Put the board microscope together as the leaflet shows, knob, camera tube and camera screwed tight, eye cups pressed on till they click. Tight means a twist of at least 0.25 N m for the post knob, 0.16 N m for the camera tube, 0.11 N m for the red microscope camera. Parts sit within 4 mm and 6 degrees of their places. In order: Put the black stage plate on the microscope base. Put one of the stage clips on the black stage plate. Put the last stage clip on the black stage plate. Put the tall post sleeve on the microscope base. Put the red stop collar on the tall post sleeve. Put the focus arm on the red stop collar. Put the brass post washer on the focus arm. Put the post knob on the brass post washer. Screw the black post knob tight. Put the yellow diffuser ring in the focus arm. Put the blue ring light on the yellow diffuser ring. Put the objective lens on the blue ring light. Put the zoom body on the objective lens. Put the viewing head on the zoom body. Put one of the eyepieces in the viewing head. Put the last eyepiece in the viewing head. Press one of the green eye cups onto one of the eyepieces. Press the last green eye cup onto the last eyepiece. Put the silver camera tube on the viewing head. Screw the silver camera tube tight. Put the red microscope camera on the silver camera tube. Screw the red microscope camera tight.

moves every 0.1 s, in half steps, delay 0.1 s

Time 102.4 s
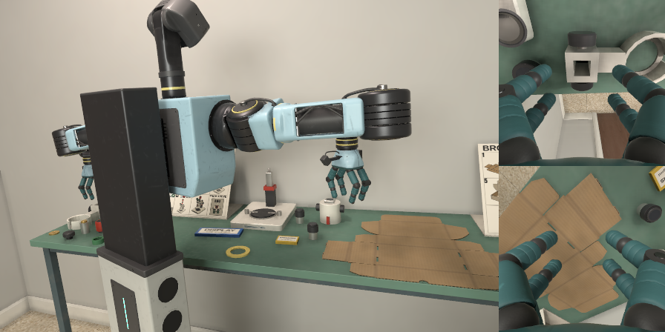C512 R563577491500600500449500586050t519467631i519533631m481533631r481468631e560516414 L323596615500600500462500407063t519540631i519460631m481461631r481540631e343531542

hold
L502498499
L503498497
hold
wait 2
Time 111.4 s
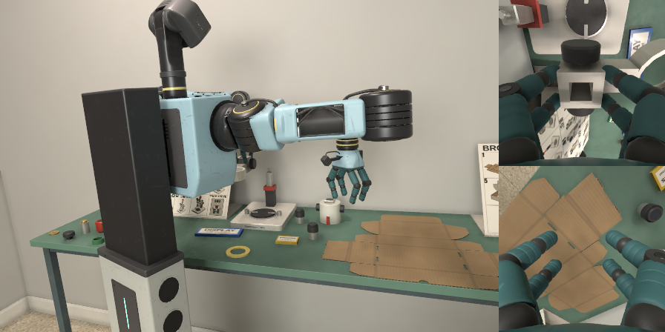C512 R563577491500600500449500586050t519467631i519533631m481533631r481468631e560516414 L490561580498600500466500406040t519527630i519471630m481471631r481527631e411503586

L598486559
L586490572500498497500
L566492570
L546494558
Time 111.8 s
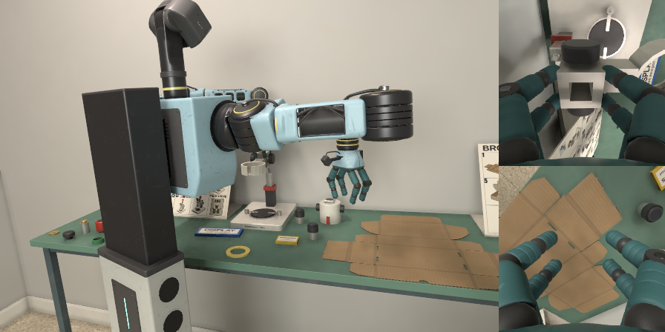C512 R563577491500600500449500586050t519467631i519533631m481533631r481468631e560516414 L507560591498600500467499406040t519527630i519471630m481471631r481527631e429503583

L522494536
hold
hold
hold
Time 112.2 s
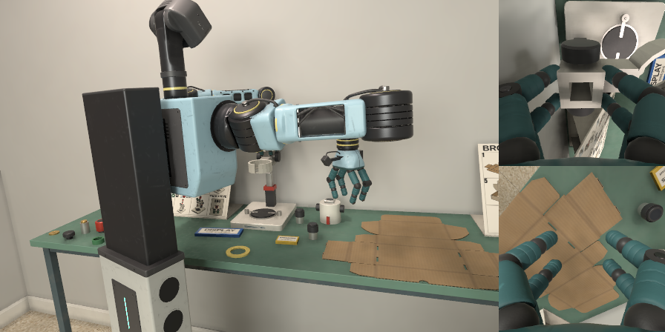C512 R563577491500600500449500586050t519467631i519533631m481533631r481468631e560516414 L512560597499600500467500406040t519527630i519471630m481471631r481527631e437505580

hold
hold
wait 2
L493496501
hold
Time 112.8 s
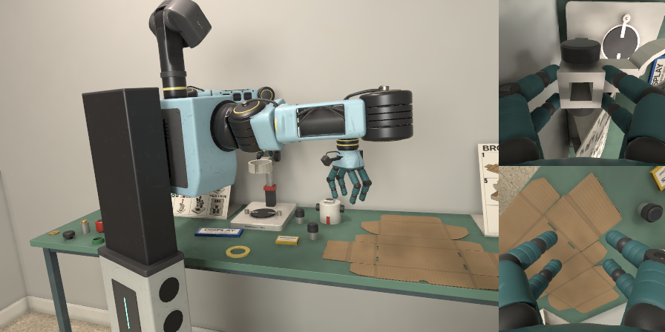C512 R563577491500600500449500586050t519467631i519533631m481533631r481468631e560516414 L512560597499600501467501406040t519527630i519471630m481471631r481527631e437505580

hold
L496496498498500501500
hold
hold
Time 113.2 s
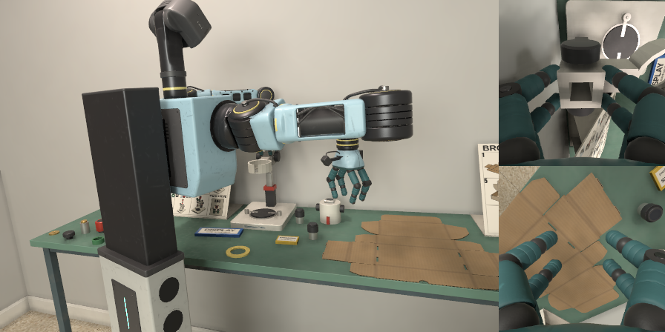C512 R563577491500600500449500586050t519467631i519533631m481533631r481468631e560516414 L511560597499600501467500406040t519527630i519471630m481471631r481527631e436505581

L497510500497500500500
L497526500496502501500
L496536501
L494536499
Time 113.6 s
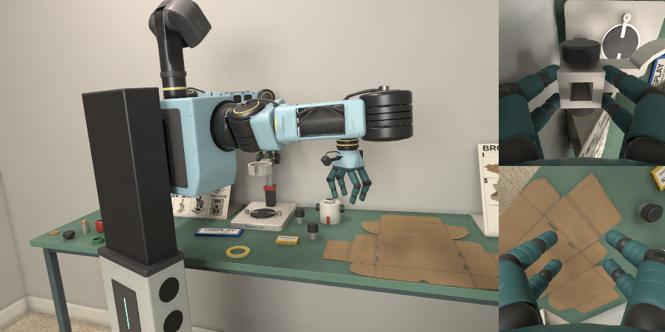C512 R563577491500600500449500586050t519467631i519533631m481533631r481468631e560516414 L511563597499600499466499406040t519527630i519471630m481471631r481527631e437506581

L496534498
L496534498e506516501
L496546498e507516499
L497560500
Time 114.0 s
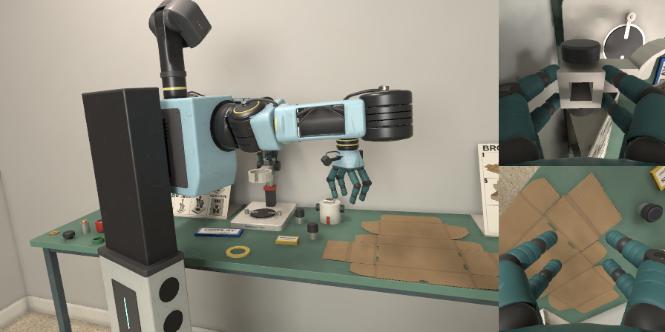C512 R563577491500600500449500586050t519467631i519533631m481533631r481468631e560516414 L511570598498600499466499406040t519527630i519471630m481471631r481527631e437510581

L497562500
L496552498
L496532498
hold
